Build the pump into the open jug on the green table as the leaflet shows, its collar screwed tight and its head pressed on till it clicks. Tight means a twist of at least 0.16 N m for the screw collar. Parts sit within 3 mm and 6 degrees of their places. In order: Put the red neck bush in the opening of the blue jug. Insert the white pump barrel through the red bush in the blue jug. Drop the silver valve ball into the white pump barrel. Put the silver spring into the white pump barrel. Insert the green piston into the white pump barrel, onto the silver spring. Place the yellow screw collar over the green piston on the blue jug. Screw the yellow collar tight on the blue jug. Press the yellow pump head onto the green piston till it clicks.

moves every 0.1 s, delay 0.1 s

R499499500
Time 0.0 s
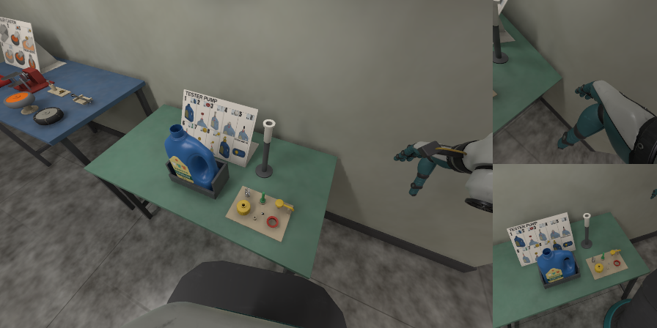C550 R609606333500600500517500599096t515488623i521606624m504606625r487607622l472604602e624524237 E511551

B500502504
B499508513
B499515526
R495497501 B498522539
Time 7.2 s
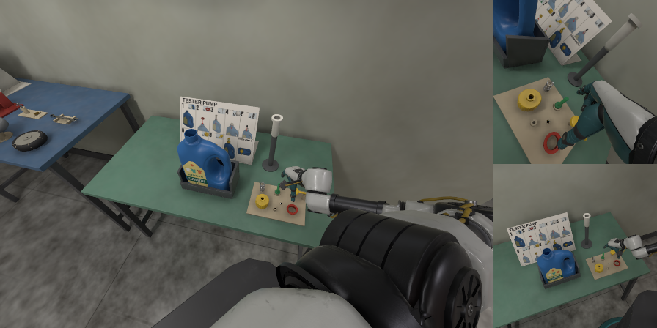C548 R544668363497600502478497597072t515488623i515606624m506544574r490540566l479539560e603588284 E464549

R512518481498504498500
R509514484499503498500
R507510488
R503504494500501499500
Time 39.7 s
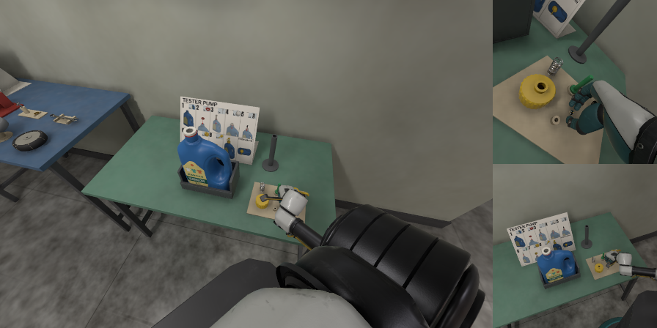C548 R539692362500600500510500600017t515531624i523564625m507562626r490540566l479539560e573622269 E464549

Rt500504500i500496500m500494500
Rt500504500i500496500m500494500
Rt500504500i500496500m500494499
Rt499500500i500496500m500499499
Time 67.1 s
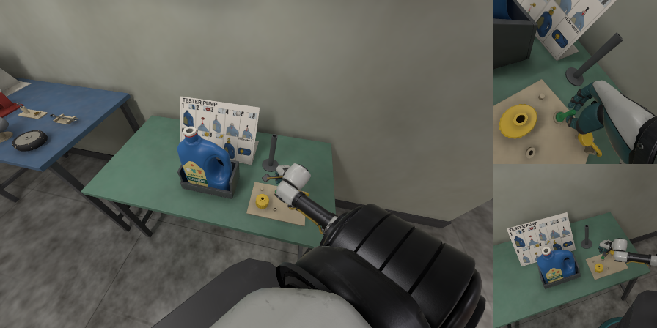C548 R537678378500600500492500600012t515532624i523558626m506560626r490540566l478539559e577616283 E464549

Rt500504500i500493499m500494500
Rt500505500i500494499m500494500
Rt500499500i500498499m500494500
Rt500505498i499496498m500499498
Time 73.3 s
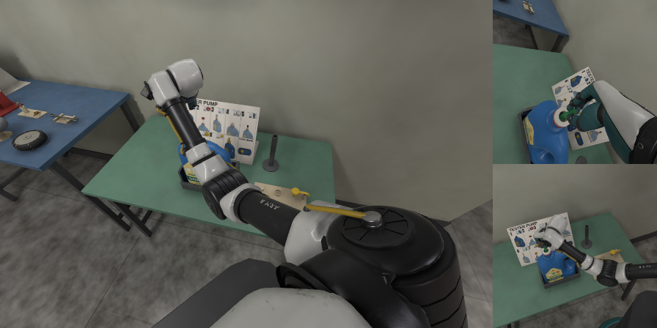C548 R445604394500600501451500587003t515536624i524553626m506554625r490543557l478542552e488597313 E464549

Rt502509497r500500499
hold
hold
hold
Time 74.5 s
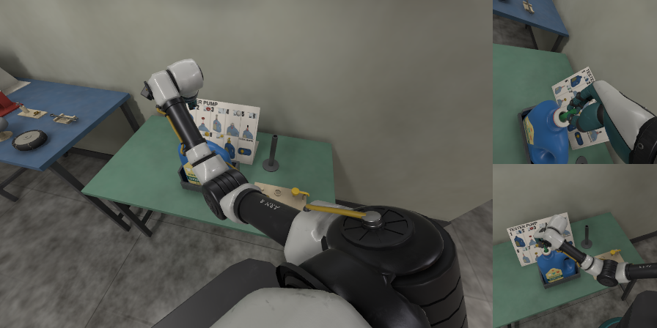C548 R445604394501600500451500587003t515536624i524553626m506554625r490543557l478542551e488597313 E464549

hold
hold
hold
Rt501504499i499496499m500499500
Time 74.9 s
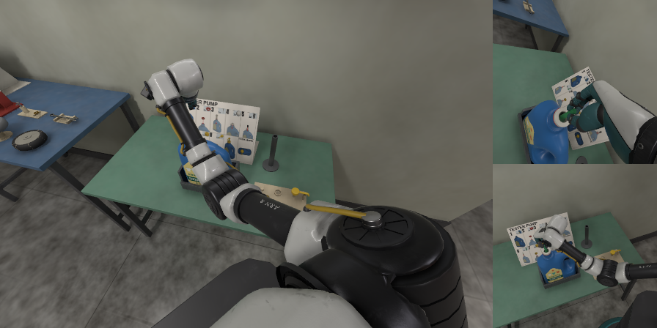C548 R445604394501600500451500587003t515536624i524553626m506554625r490543557l478542551e488597313 E464549

Rt500501500i500499500m500499500
Rt500498500i500502500m500502500
Rt500496500i500504500m500504500
Rt500492500i500510500m500510500r500499501l500499501
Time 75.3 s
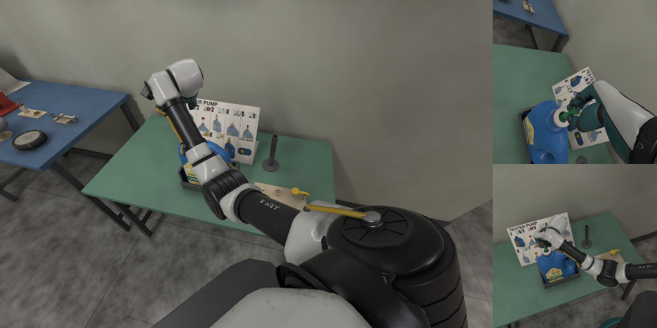C548 R445604394501600500451500587006t515534624i524555626m506555625r490543557l478542551e488597313 E464549

Rt500481500i500520500m500522500r500498503l500498504
Rt500472500i500529499m500525500r500499503l500499504
R499498498t500473500i499528499m500527500r500499507
Rt500484500i499520499m500519500l501498503
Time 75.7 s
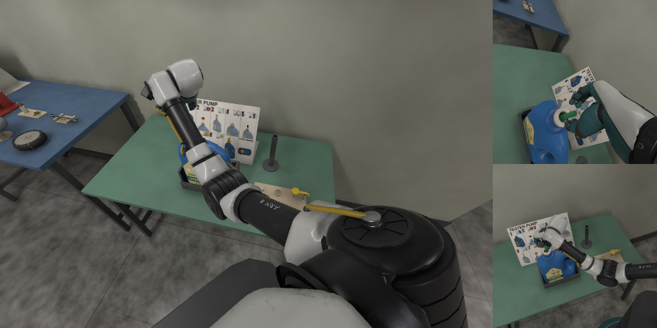C548 R445604394501600500451500587054t515511625i524580626m506579626r490541560l478540555e488597313 E464549

Rr500499505l501499503
Ri500503500l501499503
hold
R500494499
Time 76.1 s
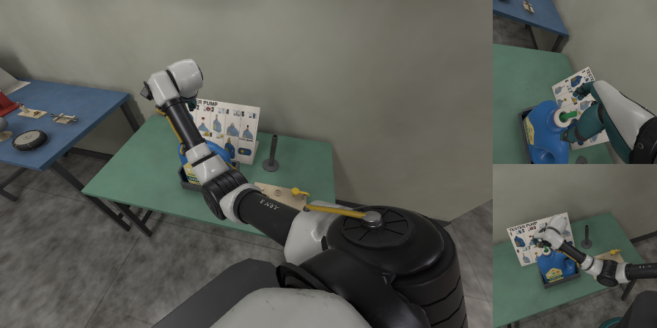C548 R445604394501600500451500587079t515500625i524594625m506594625r490540566l479539559e488597313 E464549

R500484499
R505476496500498500500
R517475490500495500500
R530481484500493500500
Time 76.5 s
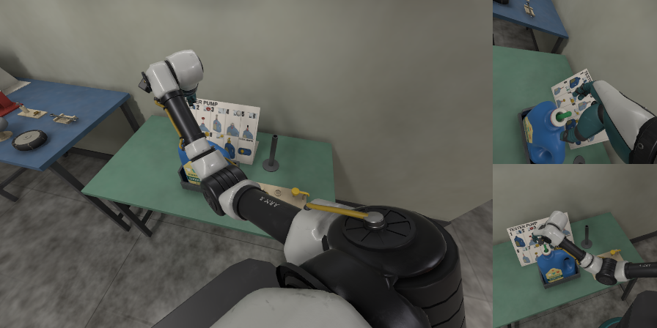C548 R449596393501600501448500586079t515500625i524594626m506594625r490540566l479539559e489595315 E464549

R541497480500491500500
R546513478499489500500
R544525479499488500500
R540531481500487500500
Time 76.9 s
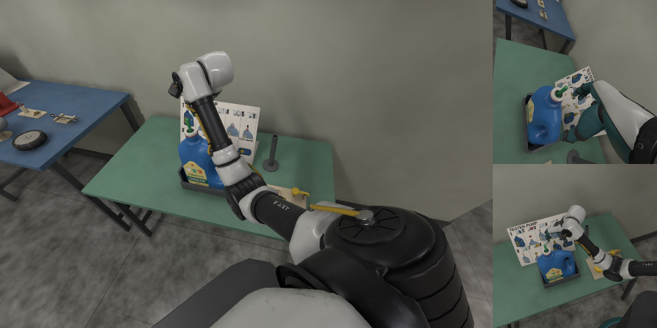C548 R465599386500600501438500578079t515500625i524594626m506594625r490540566l479539559e500603316 E464549

R538535480499487500500
R537536479499486500500
R536536481499486500500
R535536483500486500500
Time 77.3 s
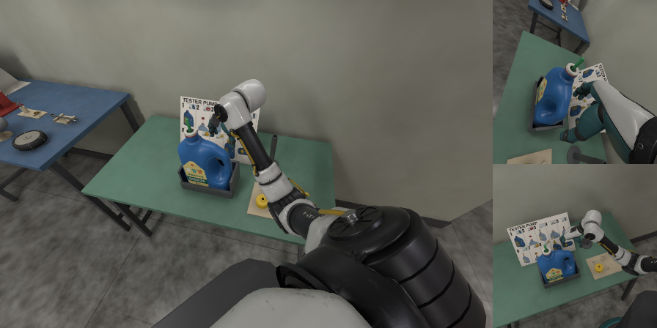C548 R483616377501600501422500562079t515500625i524594626m506594625r490540566l479539559e538616312 E464549

R535535482500486500500
R537536480499486500500
R538538479499486501500
R537538481499486501500
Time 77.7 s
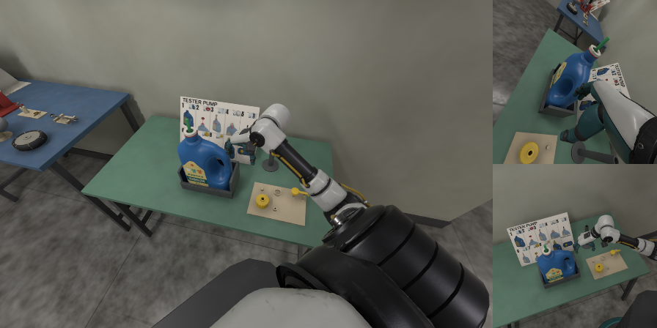C548 R499633370501600501410500544079t515500625i524594626m506594625r490540566l479539559e574607306 E464549

R535538483500487501500
R532541484500487500500
R527544486500488500500
R521547490500489500500
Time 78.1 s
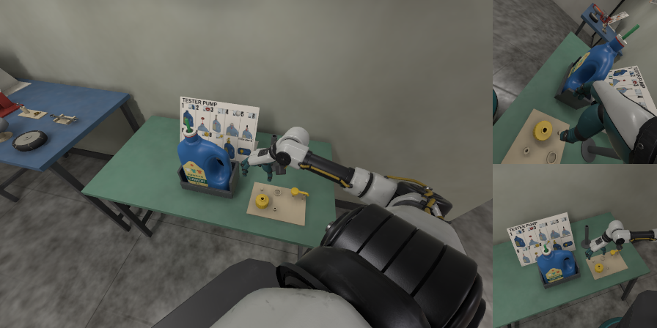C548 R512651363500600501403500526079t515500625i524594626m506594625r490540566l479539559e592593302 E464549

R515548494500490500500
R508545496499492500500
R502539499500495500500
R499532500500497500500
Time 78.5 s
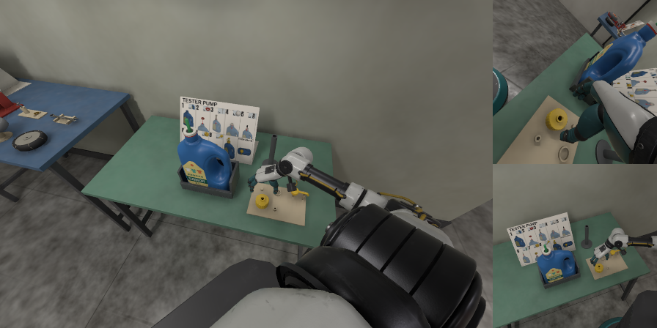C548 R517669362500600500401500515079t515500625i524594626m506594625r490540566l479539559e587602297 E464549

R499525500
R500516500
R500507500
hold
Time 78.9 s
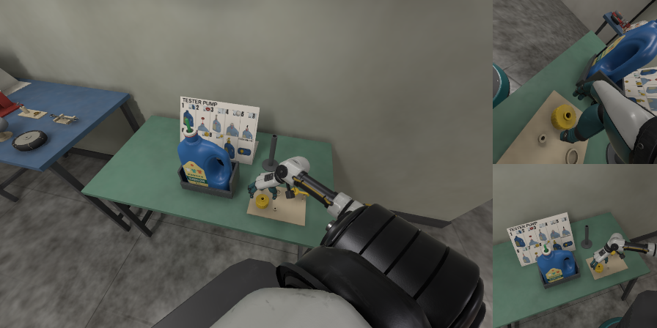C548 R517679362500600500401500513079t515500625i524594626m506594625r490540566l479539559e579611294 E464549

hold
R499498499
hold
hold
R499498500
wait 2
R499506502
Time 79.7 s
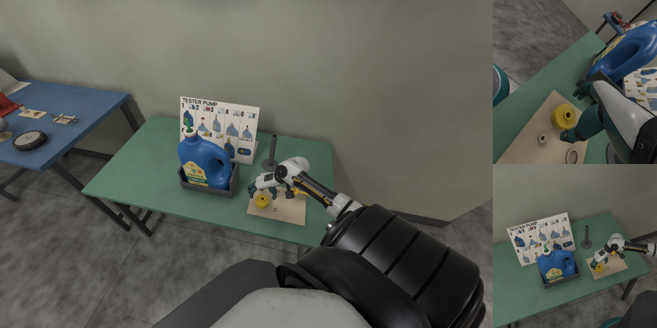C548 R517679362500600500401500513079t515500625i524594626m506594625r490540566l479539559e579611294 E464549

R499514504
R499518503
R499517502
R499515500
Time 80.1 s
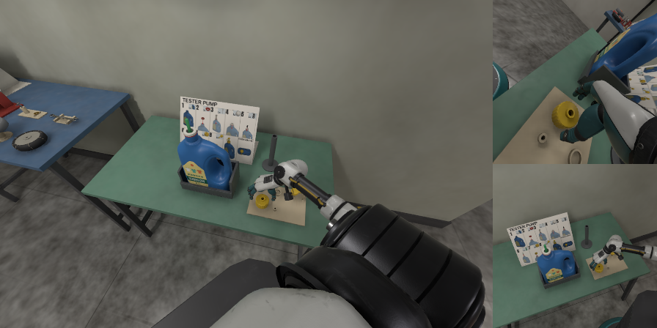C548 R517686363500600500401500513079t515500625i524594626m506594625r490540566l479539559e573615294 E464549

R499512500
R500506499
R500501499
hold
